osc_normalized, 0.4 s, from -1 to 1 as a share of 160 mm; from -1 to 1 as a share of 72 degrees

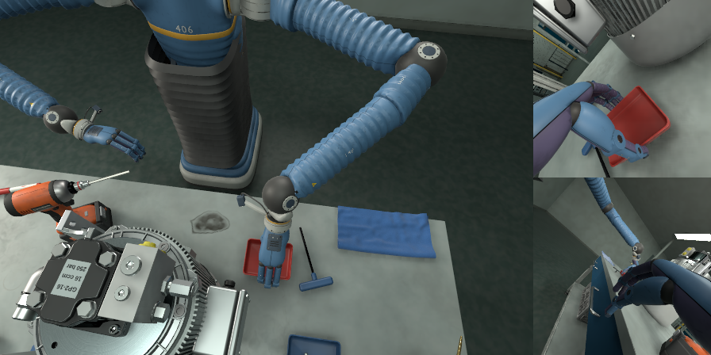R 510 -100 41, 13 60 -79, 17 77 61, 30, tips 15 19 144, 23 64 142, 6 64 142, -10 65 137. L 784 369 36, 0 0 -100, -100 0 0, 92, tips 15 10 142, 23 -97 142, 6 -98 142, -10 -98 137. Camera 955 380 837, -46 -5 -88, -13 99 1

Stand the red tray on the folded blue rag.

[0.000, 0.000, 0.000, 0.000, 0.000, 0.000, 0.49, 0.000, 0.000, 0.000, 0.000, 0.000, 0.000, 0.000, 0.000, 0.000, 0.000, 0.000, 0.000, -0.090, 0.199, 0.338, 0.000, 0.000, 0.000, -0.33, 0.000, 0.000, 0.000, 0.000, 0.000, 0.000, 0.000, 0.000, 0.000, 0.000, 0.000, 0.000]
